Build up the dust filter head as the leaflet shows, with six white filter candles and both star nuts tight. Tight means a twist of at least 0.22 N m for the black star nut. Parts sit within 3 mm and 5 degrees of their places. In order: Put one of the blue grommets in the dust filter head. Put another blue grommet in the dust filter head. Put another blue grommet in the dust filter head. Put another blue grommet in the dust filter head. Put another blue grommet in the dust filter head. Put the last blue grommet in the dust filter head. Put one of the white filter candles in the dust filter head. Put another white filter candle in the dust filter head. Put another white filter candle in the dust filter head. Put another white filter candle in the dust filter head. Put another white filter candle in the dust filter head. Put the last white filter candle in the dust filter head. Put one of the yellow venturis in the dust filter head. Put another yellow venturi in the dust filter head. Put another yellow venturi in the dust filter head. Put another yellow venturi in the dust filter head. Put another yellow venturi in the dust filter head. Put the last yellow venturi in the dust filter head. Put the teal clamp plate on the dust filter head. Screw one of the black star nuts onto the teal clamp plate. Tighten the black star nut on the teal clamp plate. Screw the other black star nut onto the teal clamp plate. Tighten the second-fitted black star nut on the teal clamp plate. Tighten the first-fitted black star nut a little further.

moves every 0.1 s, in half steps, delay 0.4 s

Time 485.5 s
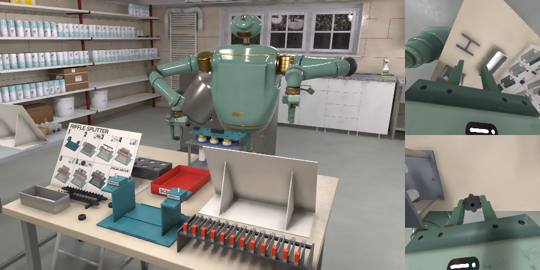C516 R464640714500600499402500519036e427554769 L603598641500600500489500401040e670535665

R511428493501464498500
R523432488501464498500
R540446476502462501500
R555464468502462501500
R562480463500464500500
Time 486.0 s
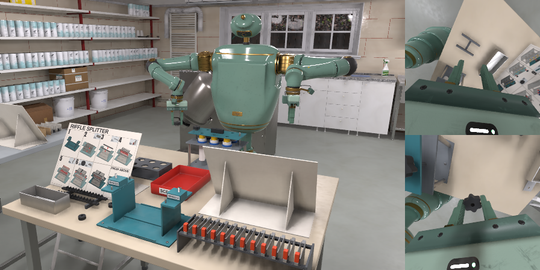C516 R465618713500600499401500483036e426545772 L603598641500600500489500401040e670535665

R564492460498464499500e512496414
R566500461498464499500e519496412
R566500461500464500500
R566500461500464500500
R566502464500464497500
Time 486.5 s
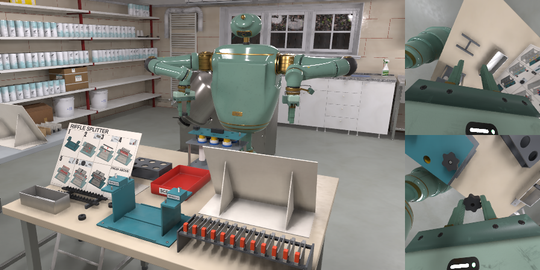C516 R477606707500600500414500450036e427542758 L603598640500600500489500401040e670535665

R569500464500464497500
R569500464498464499500
R567498462498464499500
R566498461500464500500
R565496463500464500500
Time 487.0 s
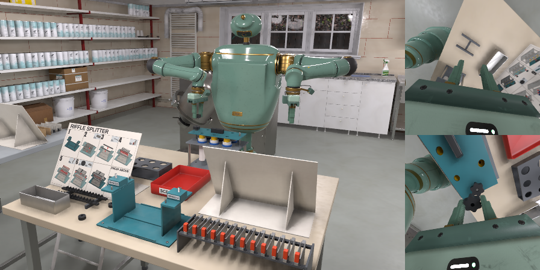C516 R495606696500600500437500423036e434541733 L603598641500600500489500401040e670535665

R566496464498464499500
R566498461498464499500
R566500461498462499500
R566500461498464499500
R566500461498464499500
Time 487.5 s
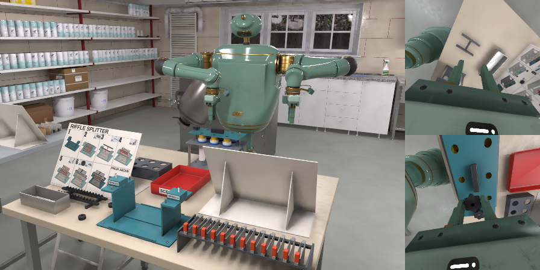C516 R514606685500600501467501406036e448540713 L603598640500600500489500401040e670535665

R566500461498464499500
R563500464498464499500
R555508471498468499500
R545518477498472499500
R527526486500480500500
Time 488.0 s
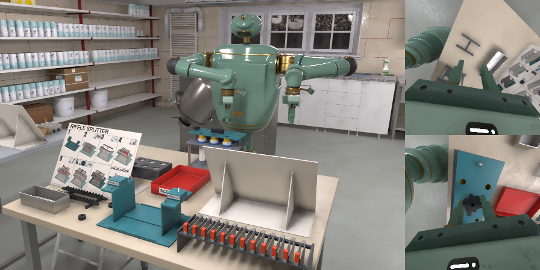C516 R533606674500600501502501400036e466538700 L603598640500600500489500401040e670535665

R512528495500488500500
R504522498498494499500
R500516500
hold
hold
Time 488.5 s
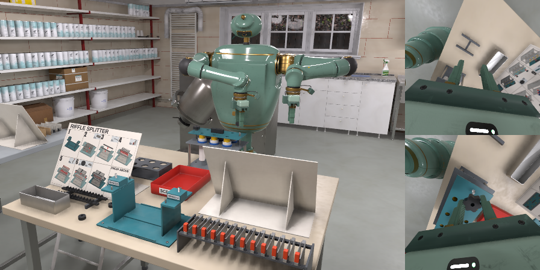C516 R546610667500600501530501405036e481539694 L603598640500600500489500401040e670535665

hold
hold
hold
R500500503
R502504501
R502506501
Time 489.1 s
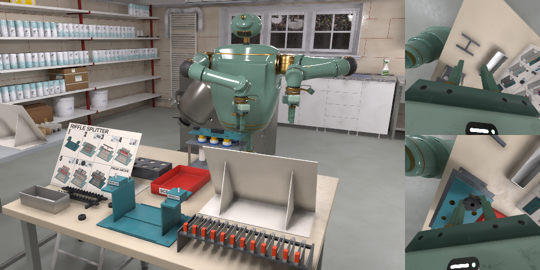C516 R547613666501600500533500406036e482542694 L603598641500600500489500401040e670535665

R500504500
R500504500
R499504502
R500502503
hold
hold
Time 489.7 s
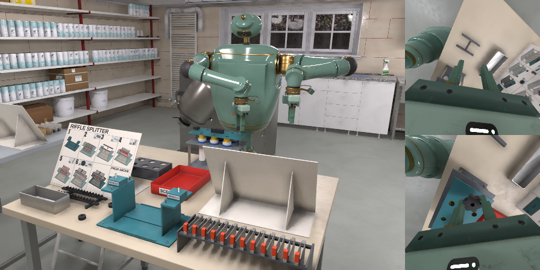C516 R547614666501600500533500405036e482542694 L603598640500600500489500401040e670535665

R500500500
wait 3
R502500501
R502502501
R500504500
R500504500
R500504500
R499504502
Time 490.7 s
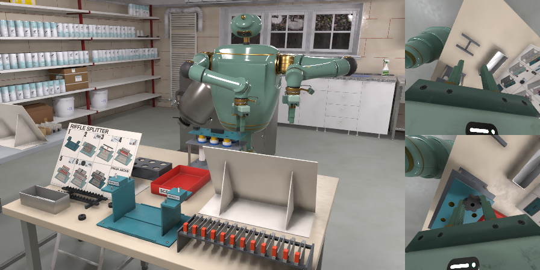C516 R547615666501600500533500405036e482543694 L603598641500600500489500401040e670535665

R500504503
R500504503
R500504500
R499504502
R499504502
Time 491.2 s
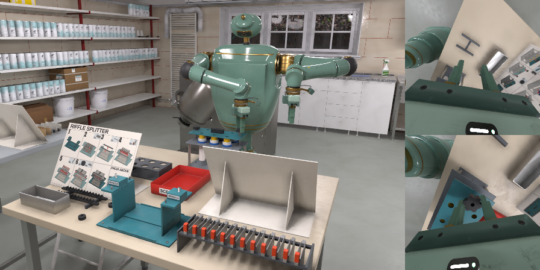C516 R547617666501600500533500405036e482544694 L603598640500600500489500401040e670535665

R499504502
R502504501
R500504500
R500504500
R499504502
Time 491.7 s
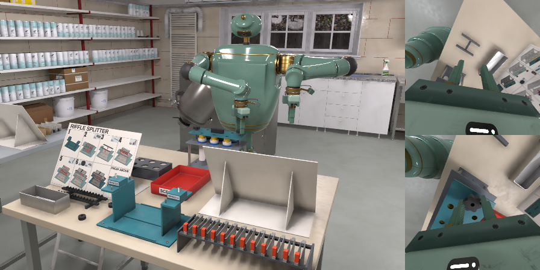C516 R547618666501600500533500406036e482545694 L603598640500600500489500401040e670535665

hold
R499502502
R500504500
hold
R500500500
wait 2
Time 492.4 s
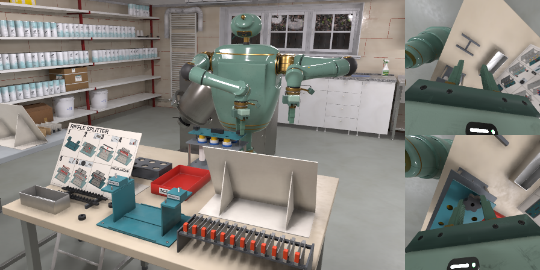C516 R547619666501600500533500406036e482545694 L603598640500600500489500401040e670535665

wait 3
R500500500500500500505
R499500502500504500500
R497502500500526500500
R497502500500550500500
R497502500500562500500
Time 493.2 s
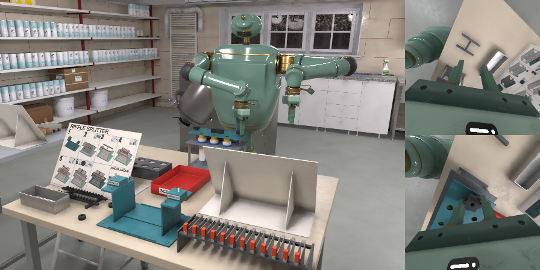C516 R547619666500600500533500406036e483545694 L603598641500600500489500401040e670535665

R499502502500564500500
R497500500500564500500
R497500500500562500500
R497500500500562500500
R499502502500564500500
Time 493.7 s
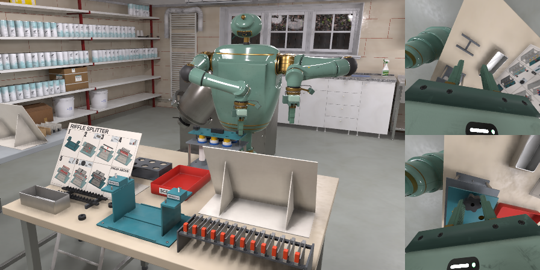C516 R547619666501600500496500400036e482547694 L603598641500600500489500401040e670535665

R499502502500564500500e499524504
R499502502500562500500e499526504
R499502502500562500500e501522506
R500502503500562500500
R500502503500562500500
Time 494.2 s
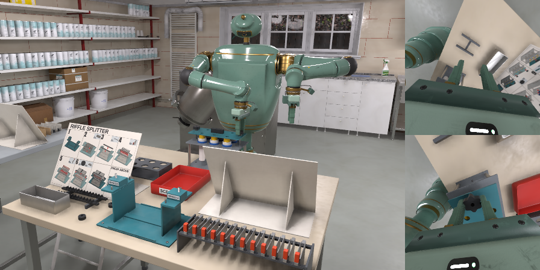C516 R547619666500600500440500420036e481551695 L603598640500600500489500401040e670535665

R500502503500562500500
R500502503501562498500
R500502503501562498500
R500500503500562500500
R500500503500562500500
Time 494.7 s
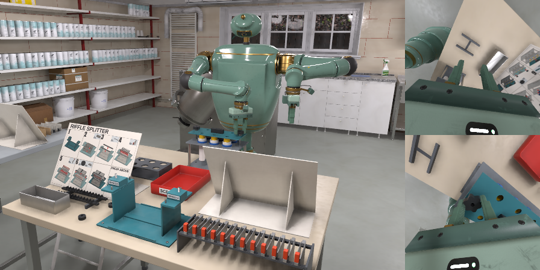C516 R547619666500600499405500468036e481557696 L603598640500600500489500401040e670535665

R500500503501560498500e500510503
R500500503501560498500e500504500
R502500504500562500500e501498498
R502500504500562500500e502504501
R502500504501560498500e502504501
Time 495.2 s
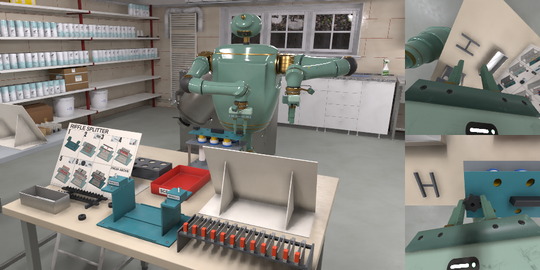C516 R547619666500600499404500528036e481561698 L603598640500600500489500401040e670535665

R500500503501562498500
R502500504500562500500e502504501
R502500504500560500500e500496497
R500500503501560498500e500498500
R502500501501562498500e500498500
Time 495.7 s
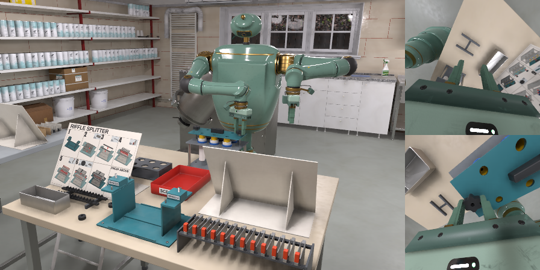C516 R547619666500600500436500577036e481562698 L603598640500600500489500401040e670535665

R502500501500562500500e500502500
R502500501500562500500e501504498
R502500501500562500500e502502501
R503500503500556500500e503506503
R503500503500534500500
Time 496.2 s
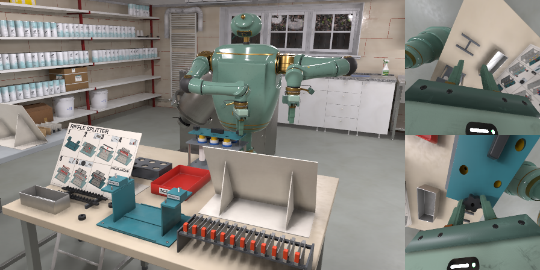C516 R547619666500600500491500600036e481562698 L603598641500600500489500401040e670535665

R503500500500512500500
hold
hold
R502500501500500500500
hold
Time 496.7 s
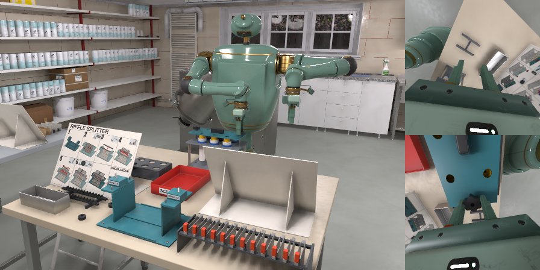C516 R547619666500600500535500594036e482563698 L603598641500600500489500401040e670535665

hold
hold
R502498501500500500500
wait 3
R500500500500500500515
R500500500500500500512
hold
hold
R500498503500488500500
R502500501500448500500
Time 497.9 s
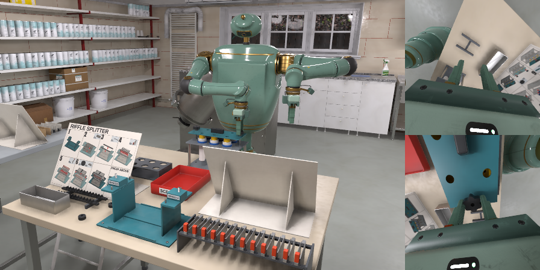C516 R547619666500600500537500593042e482563698 L603598641500600500489500401040e670535665

R500500500500412500500
R500498500500398500500
R502498501500396500500
R502500501500396500500
R499500502500396500500
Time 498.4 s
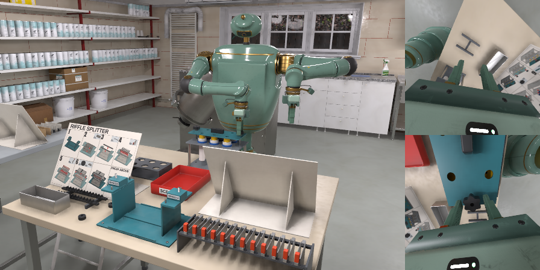C516 R547620666500600500520500598048e482562698 L603598641500600500489500401040e670535665

R499498502501396498500
R500498500501396498500
R500500500500396500500
R500500500498396499500
R500498500498396499500
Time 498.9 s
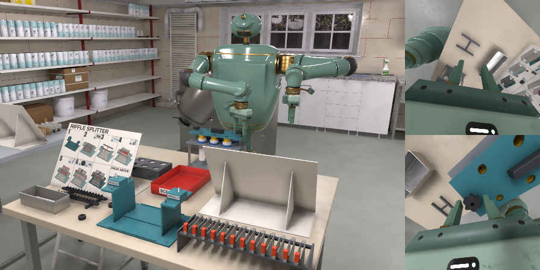C516 R547620666500600500428500569048e482553695 L603598641500600500489500401040e670535665

R499498502500396500500
R499498502500396500500
R500498500500396500500e504484498
R500498500500396500500
R500500500500396500500
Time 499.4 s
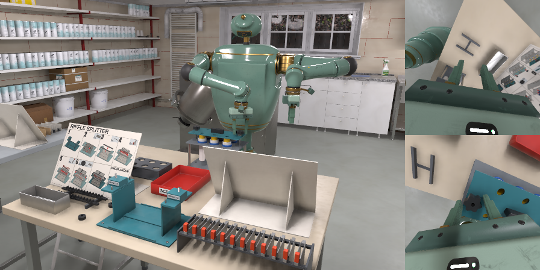C516 R547620666500600500403500477048e483545694 L603598641500600500489500401040e670535665

R500500500500396500500
R499498502500396500500
R499498502500396500500
R499500502500396500500
R500500500500398500500
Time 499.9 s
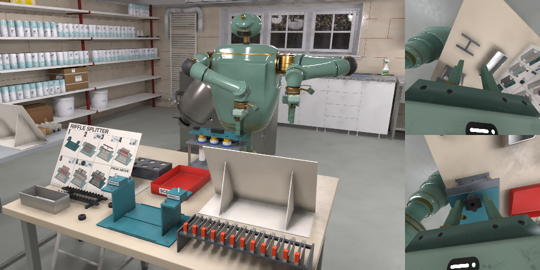C516 R547620666500600500468500405048e485539693 L603598641500600500489500401040e670535665

R500498500500396500500
R500498500500394500500
R500500500500396500500
R502500501500396500500
R500498503500406500500
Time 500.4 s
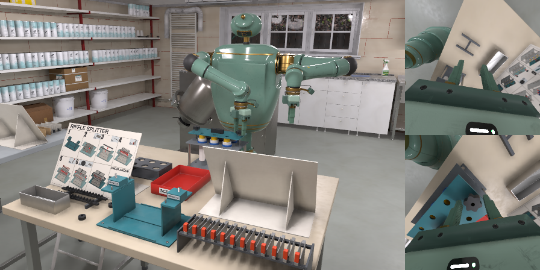C516 R547620666500600500562500422048e487534692 L603598641500600500489500401040e670535665

R499498502502446501500
R500500500502484501500
R500500500500498500500
hold
hold
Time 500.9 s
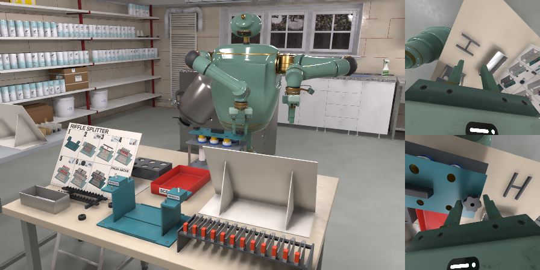C516 R547620666500600500600500509048e488530692 L603598640500600500489500401040e670535665

hold
R502498501500502500500
R500498500500504500496
R500500500
R499500502500500500496
R500500503500500500496
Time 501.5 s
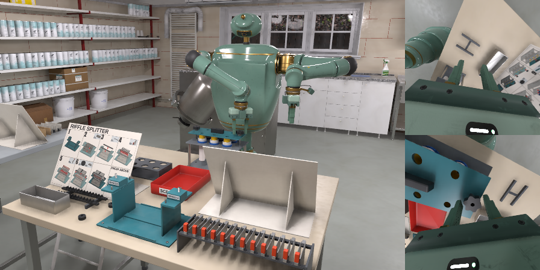C516 R547620666500600500599500516048e489530692 L603598641500600500489500401040e670535665

R500498500500500500496
R500498500500500500496
R500500500500500500496
hold
R500500500500506500496
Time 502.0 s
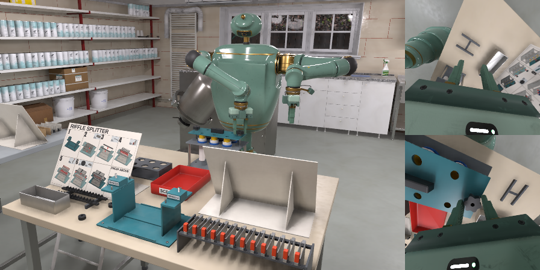C516 R547620666500600500599500515040e489530692 L603598641500600500489500401040e670535665

R502500501500532500500e494510501
R502500501500560500505
R500500500500574500500
R499500502500576500500
R499500502500574500500
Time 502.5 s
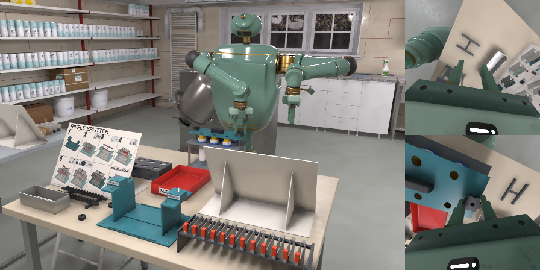C516 R547620666500600500600500509036e489530692 L603598641500600500489500401040e670535665

R499500502500576500500
R499500502500576500500
R500500500500576500500
R500500500500574500500
R500500500500574500500
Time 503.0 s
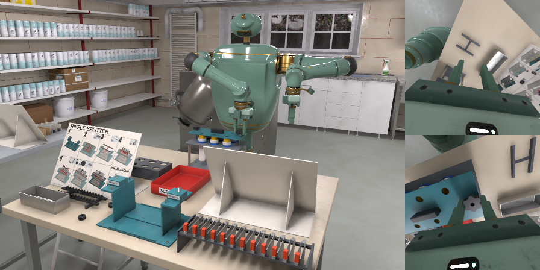C516 R547620666500600500582500443036e487533692 L603598640500600500489500401040e670535665

R500500500500576500500
R500498500500576500500
R499498502500574500500
R499498502500574500500
R500498503500576500500e493520502
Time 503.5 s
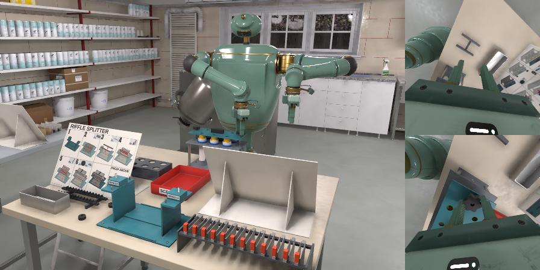C516 R547620666500600500524500403036e486535692 L603598641500600500489500401040e670535665

R500500503500576500500
R500500503500574500500
R500500503500574500500
R500500503500574500500
R500500503500574500500
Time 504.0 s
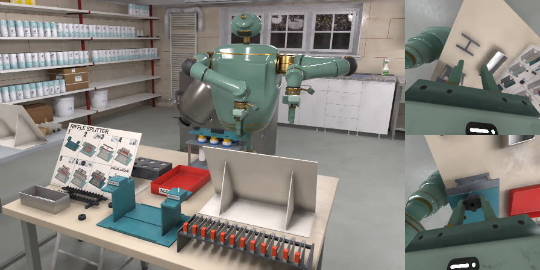C516 R547620666500600500459500409036e484539693 L603598640500600500489500401040e670535665

R499498502500576500500
R499498502501576498500
R499498502500576500500
R500498500500574500500
R500500500501574498500
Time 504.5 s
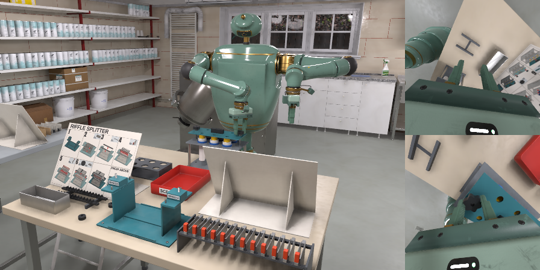C516 R547620666500600500406500465036e483544693 L603598640500600500489500401040e670535665

R500500500500576500500
R500500500500576500500
R499498502500574500500
R499498502500574500500
R499498502500574500500
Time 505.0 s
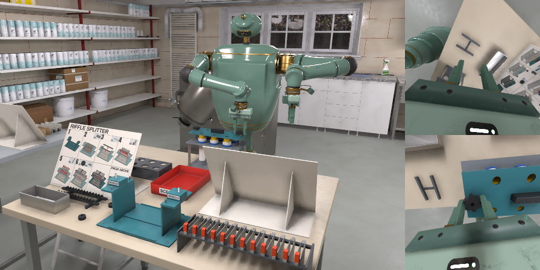C516 R547620666500600500407500537036e482549694 L603598641500600500489500401040e670535665

R499498502500576500500
R499498502500576500500e499528507
R499498502500574500500
R500498500500574500500
R500498500500576500500
